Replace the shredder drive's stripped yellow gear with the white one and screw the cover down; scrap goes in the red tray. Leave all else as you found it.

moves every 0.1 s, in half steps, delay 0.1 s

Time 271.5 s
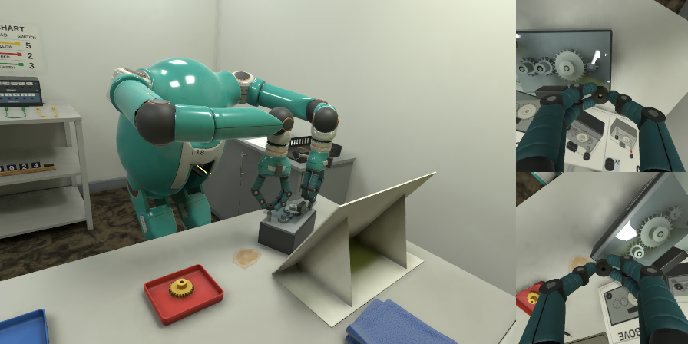C521 R516598447500600500598500520015t500484645i512514646m488517647e450539410 L551599467500600499557500582014t500516645i512485646m488484646e560547541

R500502502500588500500t500512495i500492497 L500504498500588500500m500511496
R500502502500590500500t500511496i500493498 L500504498500590500500
R500504502500588500500t500512495 L498502498500590502500
R500504502500590500500t500513495i500492497m500487495 L498502496500590502500
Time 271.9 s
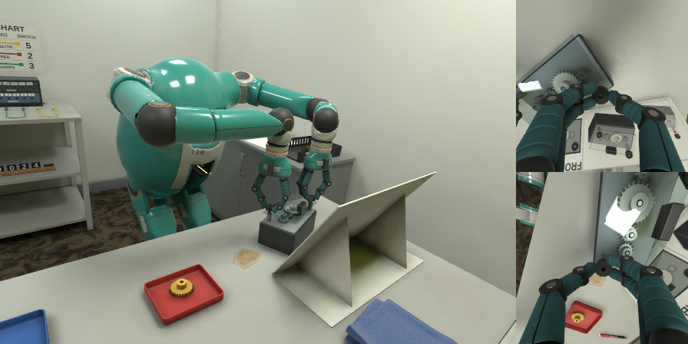C521 R516599447500600500591500459015t500484645i512514646m488517647e451540411 L551599467500600500595500532014t500516645i512485646m488485646e560546541

R500504502498590500500t500515493i500490496m500485494 L498504496500590500500
R500504502498588500500 L496502496498590500500
R500502502500588500500t500516493 L496502496498588500500
R500502502500590500500 L496502498498588500500
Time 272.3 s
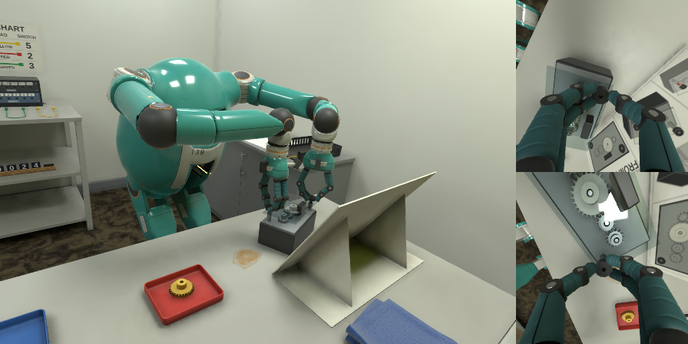C521 R517599447500600500545500411014t500484645i512514646m488517646e451541411 L551599467500600501594500466014t500517645i512485646m488485646e560544540

R498502502500590498500i500489496m500484494 L496502498498590502500
R498502502500588498500 L496502498500590502500
R498502502502590500500 L496502498500590500500
R498502502502590500500 L494502498498590500500
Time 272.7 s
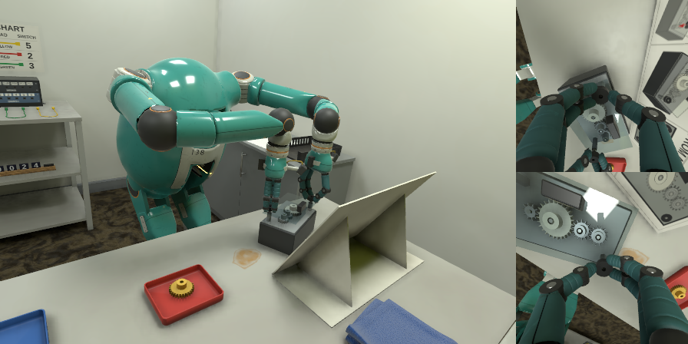C521 R517599447501600499480499402014t500484645i512514646m488517646e451543411 L551599467500600500553500415014t500516645i512485646m488485646e560543540

R498502504500590500500 L494502498498592500500
R498500504500588500500 L494502498498590500500
R498500504500588500500 L494502498498590500500
R498502504500588500500 L494502500498590502500
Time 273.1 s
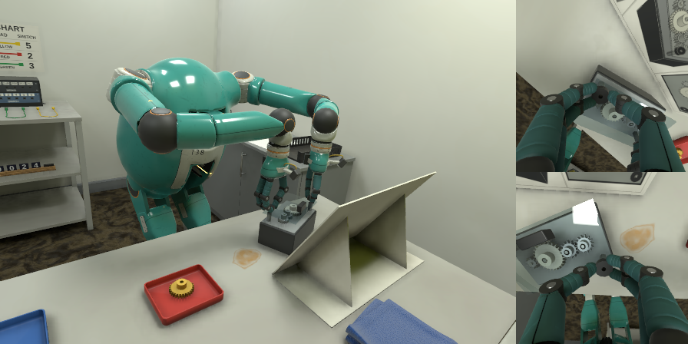C521 R517599446500600499418500443014t500484645i512514646m488517646e451544411 L550599466501600500480500402014t500516645i512485646m488485646e560542540

R498502504500590500500 L496502500498590502500
R498500504502590498500 L496502500498590500500
R498500504500590498500 L496502500498590500500
R498500506500588500500 L496504500500590502500
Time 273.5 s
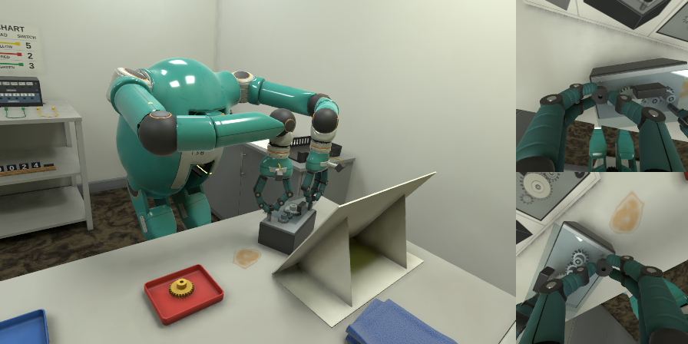C521 R517599446500600500400500498014t500484645i512514646m488517646e451545412 L550599467501600500429500430014t500516645i512485646m488484646e560541540

R500500506500588500500 L496502500500590502500
R500500506500590498500 L496502500498590502500
R500500506500590498500 L496502502498590502500
R500500506502588498500 L498504502498590500500
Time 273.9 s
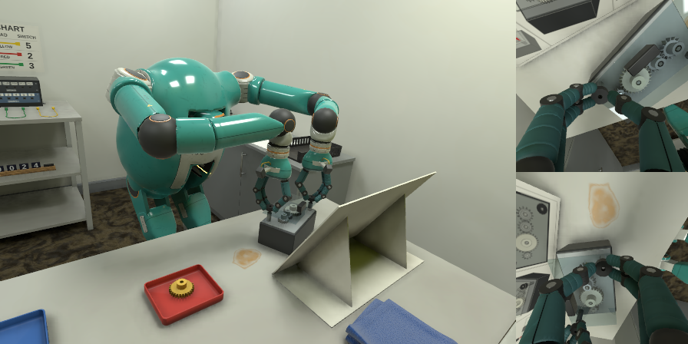C521 R517599446500600499421500561014t500484645i512514646m488516646e451547412 L550599467500600500401500490014t500516644i512485646m488484646e560541540

R500500504502590498500 L498504500498590500500
R500500504500590498500 L498502500498590502500
R500500504500590500500 L498502500498592502500
R500500504500588500500 L498504500500590502500
